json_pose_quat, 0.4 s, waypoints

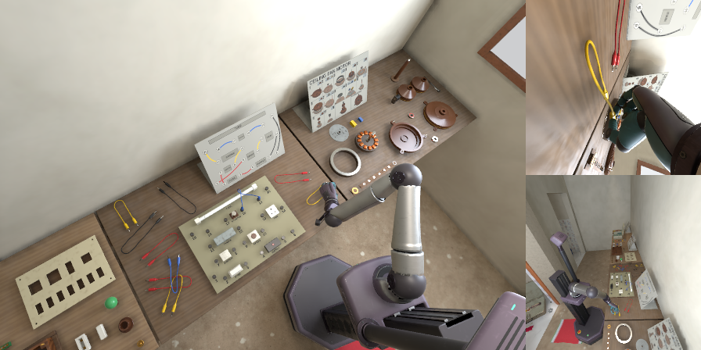R 520 -30 38, 26 -76 -59, 95 32 0, 2, tips 17 34 106, 18 57 108, 7 45 63, -10 43 57, -22 42 51. Base. Camera 186 567 1323, 36 -20 -91, -30 -95 9
{"arm": {"position": [0.520, -0.030, 0.038], "rotation": [0.368, 0.519, 0.725, -0.264], "gripper": 0.002, "thumb": [0.017, 0.034, 0.106], "index": [0.018, 0.057, 0.108], "middle": [0.007, 0.045, 0.063], "ring": [-0.010, 0.043, 0.057], "little": [-0.022, 0.042, 0.051]}, "base": [0.000, 0.000, 0.000]}

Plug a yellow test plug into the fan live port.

{"arm": {"position": [0.520, -0.021, 0.045], "rotation": [0.342, 0.549, 0.716, -0.262], "gripper": 0.000, "thumb": [0.018, 0.041, 0.103], "index": [0.019, 0.050, 0.105], "little": [-0.021, 0.042, 0.052]}}
